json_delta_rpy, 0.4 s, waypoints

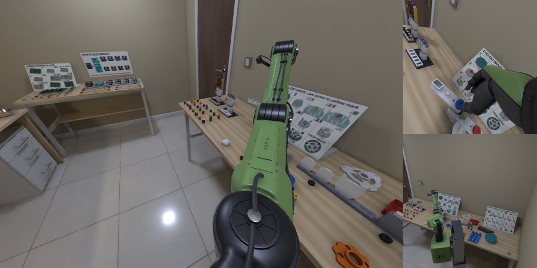R 130 -833 268, 5 5 -100, -18 -98 -6, 32, tips 15 23 125, 24 70 125, 7 71 126, -10 41 66. Base. Head -60 35. Camera 94 -77 504, 41 -71 -57, -87 -50 0

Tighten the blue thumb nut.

{"arm": {"position": {"x": 4.9, "y": 9.9, "z": 7.1}, "rotation": {"roll": -0.4, "pitch": 0.8, "yaw": 27.3}, "thumb": {"thumb_x": 0.0, "thumb_y": -0.4, "thumb_z": 0.0}, "index": {"index_x": -0.2, "index_y": 0.1, "index_z": -0.3}, "middle": {"middle_x": 0.3, "middle_y": 0.6, "middle_z": -0.1}, "ring": {"ring_x": 0.0, "ring_y": 0.0, "ring_z": 0.1}}, "head": {"pan": 0.0, "tilt": 0.1}}
